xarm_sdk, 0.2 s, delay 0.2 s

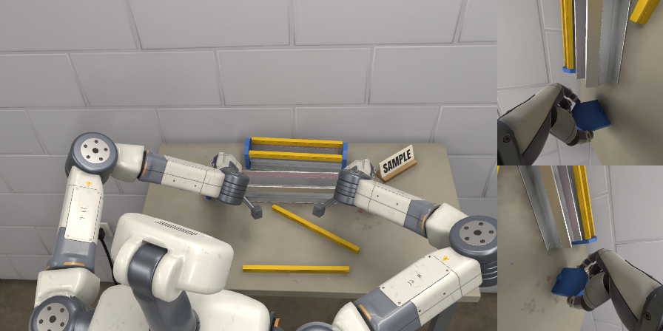R 624 -313 61, 25 -51 -82, 91 41 2, 40, tips 15 9 124, 15 85 125, 6 45 63, -10 43 56, -22 41 51. L 625 95 61, 25 69 -68, -94 34 0, 40, tips 15 -9 124, 14 -84 125, 6 -45 63, -10 -42 56, -22 -42 51. Camera -312 -242 1155, 66 17 -73, 16 -98 -8
right.set_servo_cartesian([623.9, -312.9, 60.6, 178.7, 34.5, 113.4])
right.set_gripper_position(359)
right.move_thumb(14.6, 9.2, 124.4)
right.move_index(15.0, 84.6, 125.4)
right.move_middle(6.2, 44.8, 63.0)
right.move_ring(-10.5, 42.7, 56.2)
right.move_little(-21.6, 41.0, 51.1)
left.set_servo_cartesian([624.8, 94.6, 60.7, -179.8, 47.2, -109.5])
left.set_gripper_position(358)
left.move_thumb(15.0, -9.1, 124.3)
left.move_index(14.3, -84.4, 125.2)
left.move_middle(6.1, -44.7, 63.0)
left.move_ring(-10.5, -42.4, 56.1)
left.move_little(-21.9, -42.0, 51.1)

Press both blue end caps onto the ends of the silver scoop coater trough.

right.set_servo_cartesian([623.6, -311.3, 58.6, 178.7, 34.9, 112.9])
right.set_gripper_position(226)
right.move_thumb(15.7, 26.1, 122.7)
right.move_index(16.2, 67.6, 123.7)
right.move_middle(6.2, 44.9, 63.0)
right.move_ring(-10.7, 43.0, 56.0)
right.move_little(-21.1, 40.9, 51.7)
left.set_servo_cartesian([630.2, 93.7, 57.1, -179.6, 48.6, -107.1])
left.set_gripper_position(226)
left.move_thumb(15.8, -27.1, 122.5)
left.move_index(15.9, -66.1, 123.4)
left.move_ring(-10.2, -42.2, 56.2)
left.move_little(-21.2, -41.3, 51.6)
